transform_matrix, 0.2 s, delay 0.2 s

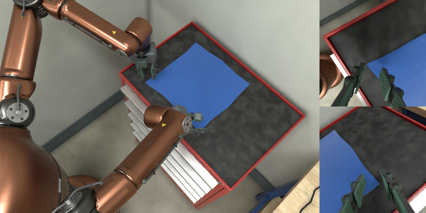R 668 326 230, 58 26 -77, 35 -94 -5, 37. L 446 540 225, 7 0 -100, 100 4 7, 36. Camera 539 -53 1177, -3 43 -90, 100 7 0
right matrix: 0.736 0.349 0.580 0.668 0.242 -0.936 0.256 0.326 0.632 -0.048 -0.774 0.230; gripper: 0.037
left matrix: -0.040 0.997 0.072 0.446 0.999 0.040 0.003 0.540 0.000 0.072 -0.997 0.225; gripper: 0.036

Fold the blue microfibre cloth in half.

right matrix: 0.744 0.297 0.598 0.671 0.186 -0.952 0.241 0.332 0.642 -0.068 -0.764 0.226
left matrix: -0.040 0.997 0.072 0.446 0.999 0.040 0.004 0.539 0.001 0.072 -0.997 0.226
